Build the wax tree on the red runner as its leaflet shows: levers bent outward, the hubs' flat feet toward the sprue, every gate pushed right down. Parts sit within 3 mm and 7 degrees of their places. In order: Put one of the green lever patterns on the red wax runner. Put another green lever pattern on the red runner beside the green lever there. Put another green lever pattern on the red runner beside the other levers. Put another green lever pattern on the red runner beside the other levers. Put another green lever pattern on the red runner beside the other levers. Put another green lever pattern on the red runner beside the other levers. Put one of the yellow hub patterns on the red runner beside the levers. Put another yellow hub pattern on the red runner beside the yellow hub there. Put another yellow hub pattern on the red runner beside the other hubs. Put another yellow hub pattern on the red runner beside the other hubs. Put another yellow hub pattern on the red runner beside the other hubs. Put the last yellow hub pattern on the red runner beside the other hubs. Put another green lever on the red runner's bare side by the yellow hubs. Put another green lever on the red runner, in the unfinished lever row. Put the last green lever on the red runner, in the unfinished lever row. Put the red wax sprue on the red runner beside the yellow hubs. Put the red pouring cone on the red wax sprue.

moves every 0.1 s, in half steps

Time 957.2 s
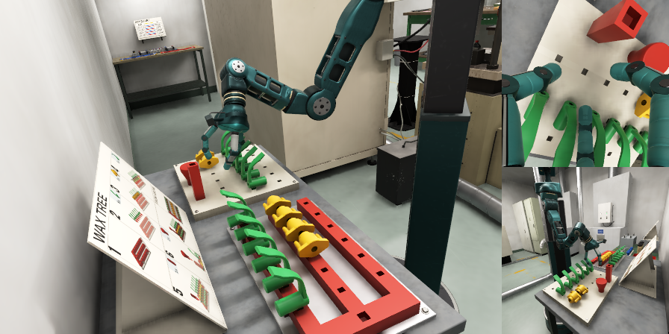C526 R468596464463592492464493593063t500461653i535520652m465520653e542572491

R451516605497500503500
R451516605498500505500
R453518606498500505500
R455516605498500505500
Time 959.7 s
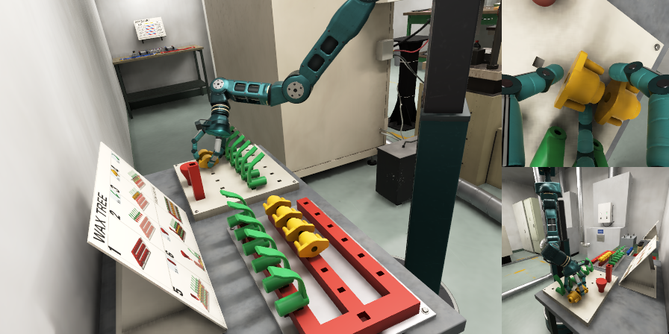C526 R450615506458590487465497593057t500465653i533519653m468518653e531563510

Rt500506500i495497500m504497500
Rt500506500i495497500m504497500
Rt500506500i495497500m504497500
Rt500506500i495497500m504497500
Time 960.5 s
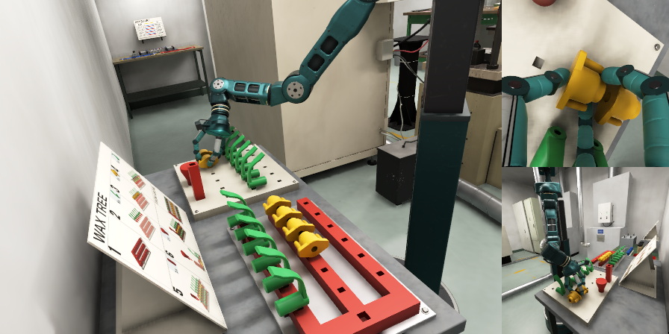C526 R450615506458590487465497593040t500473652i525514652m476514652e531563510

Rt500519492i479488490m519489490
R500498504t500519492i480488490m520488490
R500498504t500521491i478487489m521487489
Rt500523490i476486487m523486487
Rt500524489i475485486m524485486
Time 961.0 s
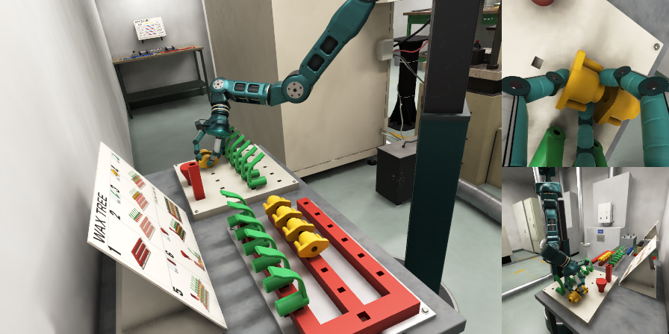C526 R450615506457589486465498594035t500474652i523513651m478513651e531563511

R499498503i476485486m524485486
Ri476485486m524485486
Ri476485486m523485486
R499496503i476485486m523485486
R499486503i476484486m523485486
R499474503i476484486m523485486
R499462503i477484486m523485486
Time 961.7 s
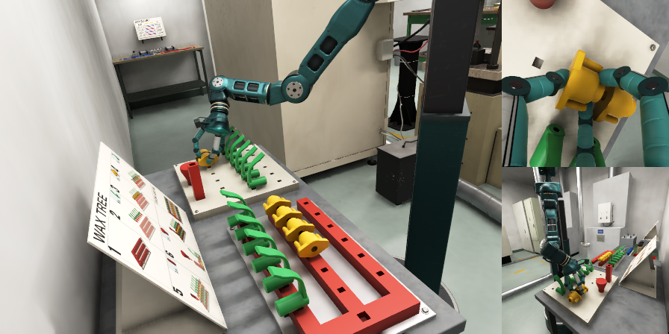C526 R450612506458590486465498594035t500474652i522513651m478513651e531563511

R501458497i477484486m523484486
R506456476501500497500t500521491i480485489m520486489
R513456450502500495500t500517493i485488492m515489492
R521456421503500492500i485488492m515488492
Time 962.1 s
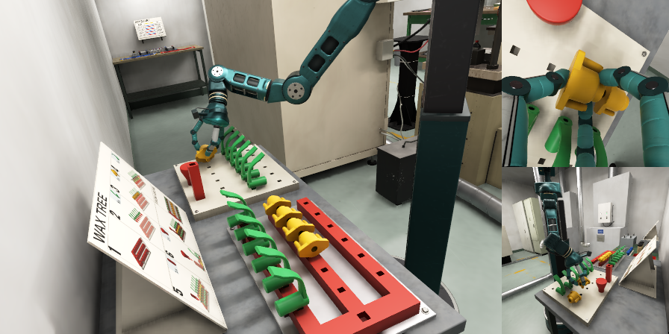C526 R451603500459591488465497594035t500474652i523513652m478513651e531564508

R531460402505500490500i485488492m515488492
R538464393505500492500i485487492m515488492
R540468392503502492500t500519492i482486490m518486490
R542470393503502492500t500520491i481485489m519485489
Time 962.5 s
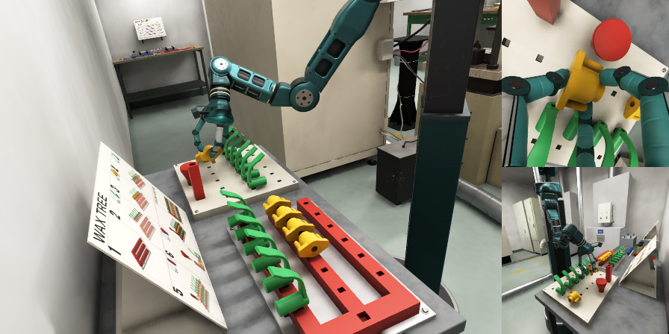C526 R458597481464593491465496594035t500474652i523513652m478513651e534567498

R542474393504502494500t500521491i480484488m520484488
R544478393505500496500t500520492i482485490m518485490
R548480391505502496500t500517494i485487492m514487492
R551482392i485487492m514487492
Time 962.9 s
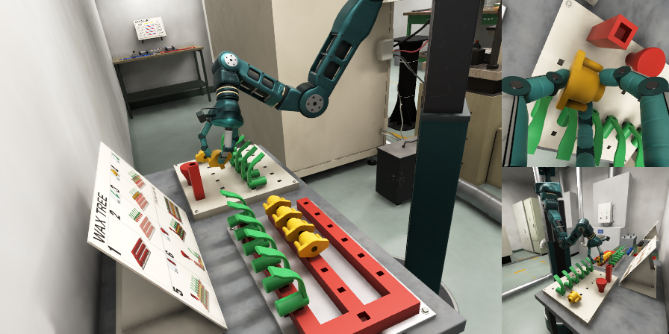C526 R469591456468595496467493594035t500474652i523513652m478513651e537569487

R551482394504502499500i485486492m514487492
R554486395t500517493i486486492m514487492
R554488395502502499500i486486492m514487492
R558492394501502502500i486486492m514486492
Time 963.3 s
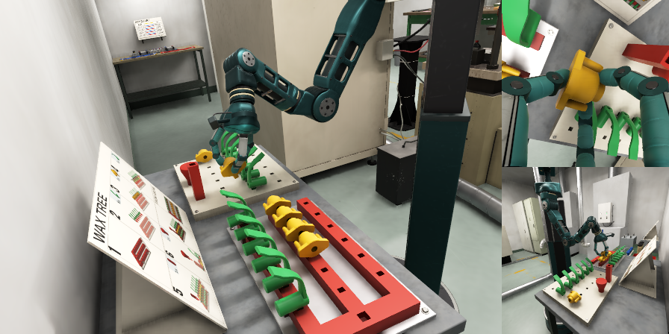C526 R480589434468595498468491594035t500474652i523513652m478513651e541569477

R558494394499502503500i486486492m514486492
R561498397497502503500i486486492m514486492
R559500398498504505500i486486492m514486492
R562504399496502506500i486486492m514486492
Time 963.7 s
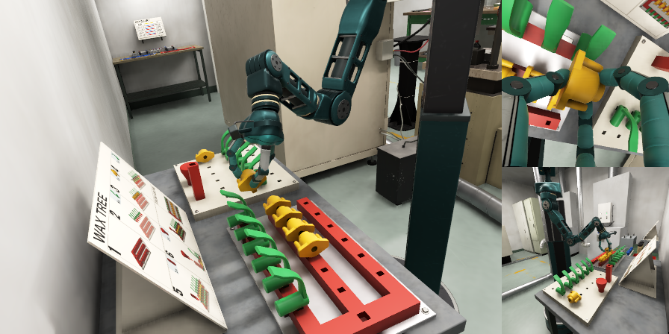C526 R492588413465594499471491595035t500474652i523513652m478513651e547570467

R562508401494502507500i486486492m514486492
R565512402494502507500t500519492i483484490m516485490
R566516404492500507500t500521490i481483488m519483488
R566520404490500508500t500523489i478481486m521482486
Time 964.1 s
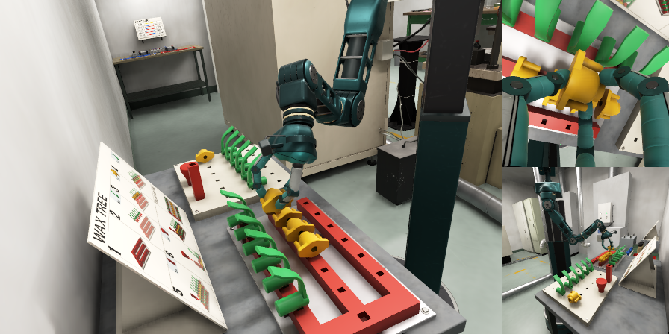C526 R505591392461592495472493596035t500475652i523513652m478513651e555570459

R568526409490498508500i478481486m521482486
R566532416490498508500i478481486m521482486
R562538427490498506500i478481486m521482486
R554546440491496505500i478481486m521482487
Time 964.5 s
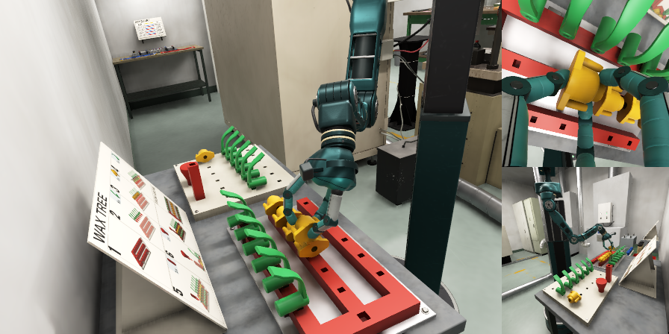C526 R517597377457590490472497596035t500475652i523513652m478513651e563570455

R545548457491496505500i478481486m521482487
R529546474i479481486m521482487
R515536488i479481486m520482487
R504520499t500521491i481482488m518483489
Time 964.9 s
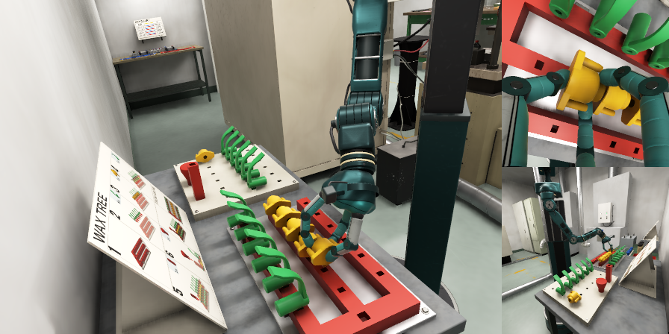C526 R523606370455588486470500596035t500475652i523513652m478513651e567571455

R501508502t500516493i487485492m512486492
Ri487485492m512486492
Ri487485492m512486492
R500500500499500503500i487485492m512486492
R500502500500502506500i487485493m512486493
